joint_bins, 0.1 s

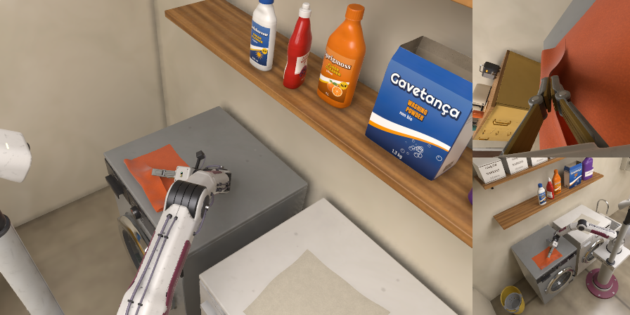R joints -37 66 66 -98 -72 99, 418 619 41, -44 84 -31, 68 9 -72, 1. Camera 10 -355 1117, 45 56 -69, 80 -60 4

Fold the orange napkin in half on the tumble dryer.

130 132 116 123 128 132 0
